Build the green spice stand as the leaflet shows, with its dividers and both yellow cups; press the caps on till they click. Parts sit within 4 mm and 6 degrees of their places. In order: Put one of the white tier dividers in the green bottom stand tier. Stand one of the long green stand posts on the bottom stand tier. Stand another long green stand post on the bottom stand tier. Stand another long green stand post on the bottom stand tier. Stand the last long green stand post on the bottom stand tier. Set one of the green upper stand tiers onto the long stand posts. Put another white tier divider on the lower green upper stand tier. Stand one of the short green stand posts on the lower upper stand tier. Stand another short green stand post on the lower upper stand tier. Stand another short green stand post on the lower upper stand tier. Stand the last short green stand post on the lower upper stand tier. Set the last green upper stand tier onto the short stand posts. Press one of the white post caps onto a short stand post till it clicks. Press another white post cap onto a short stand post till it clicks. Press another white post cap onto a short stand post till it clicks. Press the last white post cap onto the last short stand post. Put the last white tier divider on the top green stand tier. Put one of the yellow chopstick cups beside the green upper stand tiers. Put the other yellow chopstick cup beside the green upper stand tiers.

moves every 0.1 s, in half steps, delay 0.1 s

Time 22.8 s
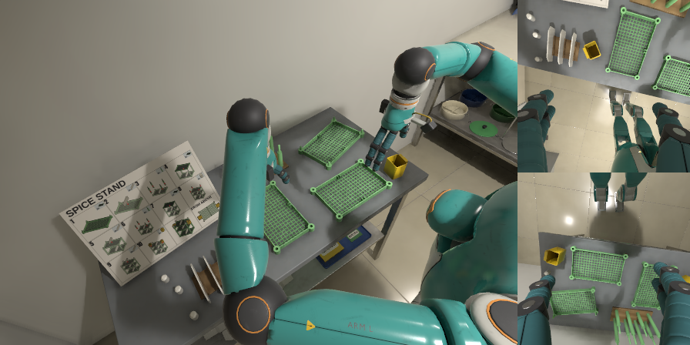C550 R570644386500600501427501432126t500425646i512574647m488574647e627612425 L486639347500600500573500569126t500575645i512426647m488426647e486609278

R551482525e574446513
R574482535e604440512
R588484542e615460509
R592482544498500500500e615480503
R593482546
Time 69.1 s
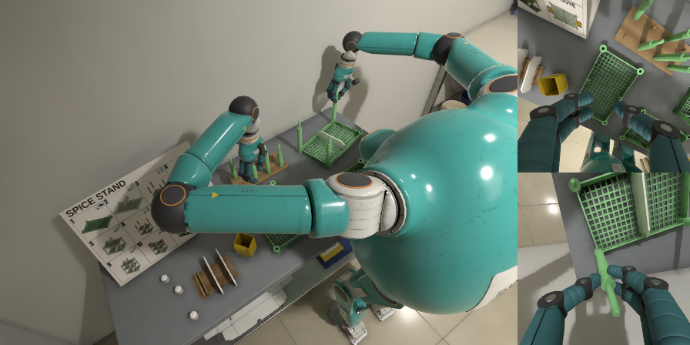C550 R559688504484599501414487450005t500489644i512512646m488511646e634628469 L477667391499600500551501586026t500522645i512479647m488479647e450607322

R500510500
R500510500
R500508500
hold
hold
R500502500t500519490i500482492m500485493
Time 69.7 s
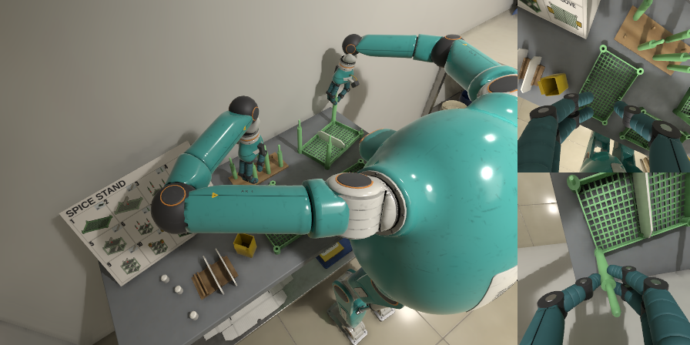C550 R559690504484599501414487450006t500489644i512512646m488511646e633629469 L477668391499600500551501586026t500522645i512479647m488479647e450607322

Rt500506497i500495498m500495498
R500500500t500499500i500501500m500501500
hold
R500502500500500502500t500499500i500501500m500501500
Rt500498500i500502500m500502500
Rt500493500i500507500m500507500
R500500500t500491501i500508500m500508500
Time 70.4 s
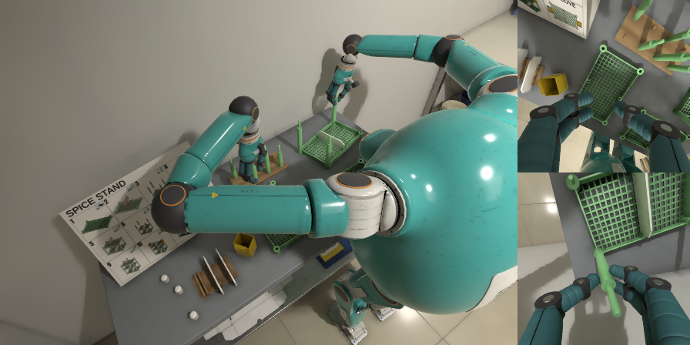C550 R559690504484599501414486450012t500486645i512516646m488515646e634629469 L477667391499600500551501586026t500522645i512479647m488479647e450607322

Ri500506500
Ri500502500m500503500
Rt500499500
Ri500499500
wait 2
R500486500 L489496493
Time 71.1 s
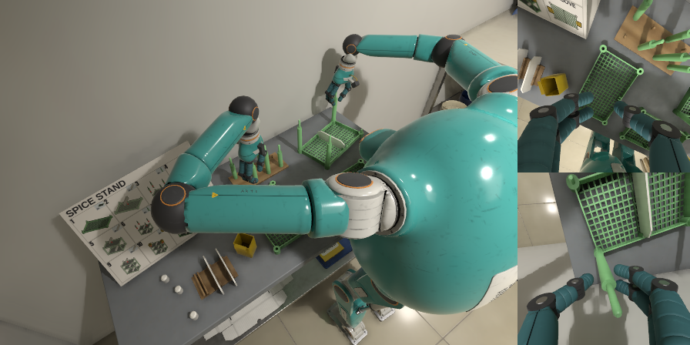C550 R559690504484599501414486450026t500478645i512521646m488521646e634629469 L477667391499600500551501586026t500522645i512479647m488479647e450607322

R500468500 L477490486500500498500
R500440500 L457490472
R498422498500502500500t500497500i500503500m500503500e502458502 L442496461
R492416483498508500500e498454502 L451506468
R481422466496516498500e490460501 L470514481
